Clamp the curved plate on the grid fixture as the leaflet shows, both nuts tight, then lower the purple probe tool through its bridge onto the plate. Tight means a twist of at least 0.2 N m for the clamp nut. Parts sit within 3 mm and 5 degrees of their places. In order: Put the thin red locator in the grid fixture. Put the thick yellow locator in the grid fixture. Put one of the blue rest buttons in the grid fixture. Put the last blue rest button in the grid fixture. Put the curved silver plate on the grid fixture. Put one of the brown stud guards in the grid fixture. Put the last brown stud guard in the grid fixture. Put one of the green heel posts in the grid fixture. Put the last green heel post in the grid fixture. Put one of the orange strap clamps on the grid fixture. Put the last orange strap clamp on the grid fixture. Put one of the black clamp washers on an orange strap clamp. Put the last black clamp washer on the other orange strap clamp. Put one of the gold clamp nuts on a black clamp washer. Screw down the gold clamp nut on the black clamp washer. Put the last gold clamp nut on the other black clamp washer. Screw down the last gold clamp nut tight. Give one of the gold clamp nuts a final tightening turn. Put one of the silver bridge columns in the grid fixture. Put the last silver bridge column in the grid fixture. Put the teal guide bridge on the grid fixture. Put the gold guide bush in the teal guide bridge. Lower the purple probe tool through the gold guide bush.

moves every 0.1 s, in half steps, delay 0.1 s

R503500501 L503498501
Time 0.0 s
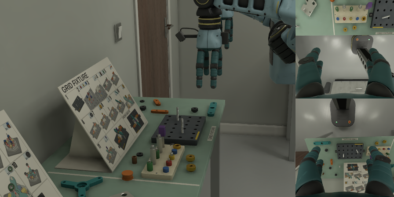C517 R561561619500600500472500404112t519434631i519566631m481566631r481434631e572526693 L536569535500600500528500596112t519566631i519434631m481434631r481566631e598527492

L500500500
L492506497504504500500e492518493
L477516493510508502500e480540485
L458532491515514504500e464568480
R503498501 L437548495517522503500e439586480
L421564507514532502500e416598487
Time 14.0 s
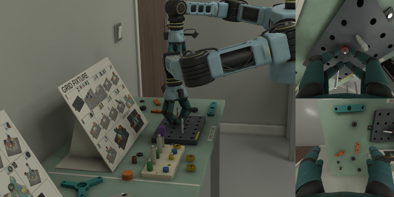C517 R525592689500600500472500404112t519434631i519566631m481566631r481434631e592547725 L520632620506599488589500545022t519519631i519481631m481489628r481511628e531568553

L500436467500484500500m500493502r500507502
L496432431500464500500
L492434391500444500500m500497501
L489446359499430498500
L490458341499420498500
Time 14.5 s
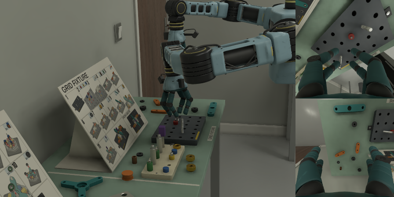C517 R525592689500600500472500404112t519434631i519566631m481566631r481434631e592547725 L519620612507599489581500559027t519522631i519479631m481480630r481521630e531563542

L489474334499416498500
L490484332499414498500
L489498330498412496500
L490510332496414497500
L490526347497420499500
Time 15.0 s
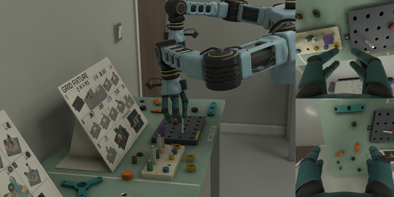C517 R525592688500600500472500404112t519434631i519566631m481566631r481434631e592547725 L516615579512599496535499594027t519522631i519479631m481479631r481521631e544559513

L494540368497432499500
L495548407497452499500
L497548444497472499500
L499540476
L503528492
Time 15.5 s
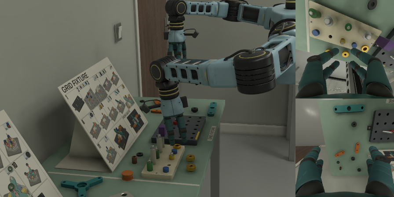C517 R525592688500600500472500404112t519434631i519566631m481566631r481434631e592547725 L514622554514599501492500600027t519522631i519479631m481479631r481521631e559558499

L504518498
L504510500
L503506501501500502500
hold
hold
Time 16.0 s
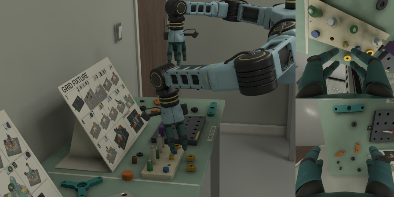C517 R525592688500600500472500404112t519434631i519566631m481566631r481434631e592547725 L514627553514599501490500600027t519522631i519479631m481479631r481521631e559559499

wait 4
L503498501
hold
hold
L504500503
L504506505
L504520505
L504532503
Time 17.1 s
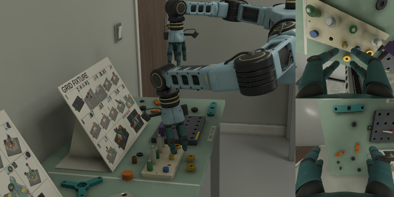C517 R525592688500600500472500404112t519434631i519566631m481566631r481434631e592547725 L514627554514599502490500600027t519522631i519479631m481479631r481521631e559559499

L503534501
L502528499
L502518499
hold
L503502501
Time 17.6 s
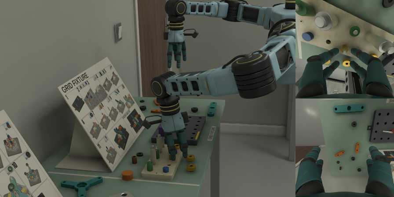C517 R525592688500600500472500404112t519434631i519566631m481566631r481434631e592547725 L514633554514599501490500600027t519522631i519479631m481479631r481521631e559560499

hold
hold
L502500499t500495500i500504500m500504500r500496500
L499502498
Lt500495500i500504500m500504500
Lt500495500i500504500m500504500r500496500
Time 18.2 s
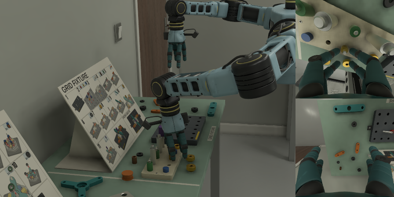C517 R525592688500600500472500404112t519434631i519566631m481566631r481434631e592547725 L514634554514599502490500600020t519517631i519482631m481482631r481518631e559560499

Lt500496500i500504500m500504500
Lt500499500i500501500m500504500r500496500
Lt500498499i500503499m500501500r500499500
L503496501t500495498i500508497m500505498r500495498
L503486501t500492497i500513495m500510496r500491496
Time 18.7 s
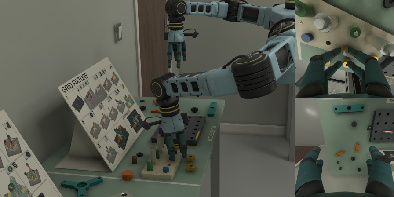C517 R525592688500600500472500404112t519434631i519566631m481566631r481434631e592547725 L514634554514599501490500600015t519515631i519483631m481486631r481514630e558560500

L505470502t500492497i500513495m500510496r500490496
L511452508500498500500t500491497i500513495
L521438521500494500500
L544428550500488500500
L565426580499480498500e486486507
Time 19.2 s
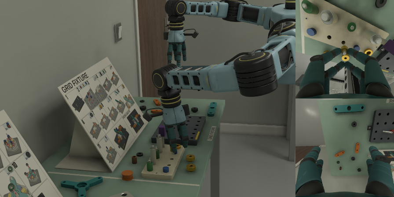C517 R525592688500600500472500404112t519434631i519566631m481566631r481434631e592547725 L516626556513599502488500599013t519514631i519485631m481494628r481507628e559559499

L576432612499474498500e462494527
L578444633499468498500e440502547
L566458650499466498500e419508570
L549472661502464499500
L525490668502464499500
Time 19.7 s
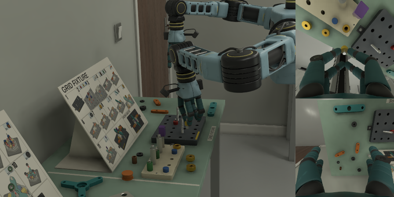C517 R525592688500600500472500404112t519434631i519566631m481566631r481434631e591547725 L529614580513599504469501595013t519513631i519485631m481494628r481507628e552558504

L508508667502464499500
L492534653502468499500
L485554629503474501500
L485564589503482501500
L491562551
